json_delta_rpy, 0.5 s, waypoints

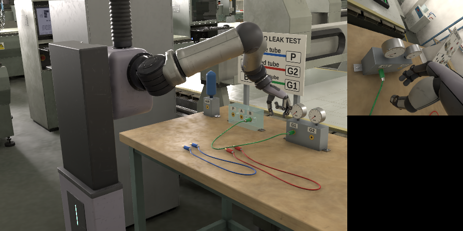R 550 -222 129, 2 1 -100, 57 -82 0, 30, tips 12 18 104, 20 61 105, 5 61 105, -8 34 55. Base. Camera -619 -1169 569, 57 77 -29, 80 -60 -4

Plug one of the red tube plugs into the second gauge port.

{"arm": {"position": {"x": -115.3, "y": 23.5, "z": -31.1}, "rotation": {"roll": 0.0, "pitch": 0.4, "yaw": 44.0}, "thumb": {"thumb_x": -0.1, "thumb_y": 0.1, "thumb_z": 0.0}, "index": {"index_x": 0.0, "index_y": 0.7, "index_z": -0.1}, "middle": {"middle_x": 0.7, "middle_y": -0.1, "middle_z": -0.1}, "ring": {"ring_x": 0.0, "ring_y": -0.1, "ring_z": -0.4}}}
